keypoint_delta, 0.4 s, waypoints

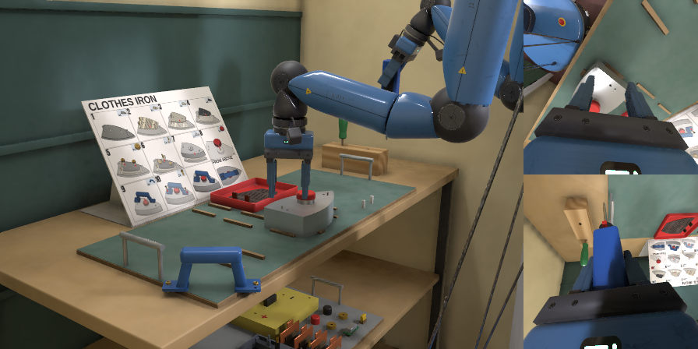R 340 138 1528, -45 86 22, -44 0 -90, 46. L 56 323 1086, 0 100 0, -99 0 13, 56. Base. Camera 427, 0 26 97, 100 -1 0

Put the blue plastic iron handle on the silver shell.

R500499500496500491505500508 L450501410513501455487501545 B500500500
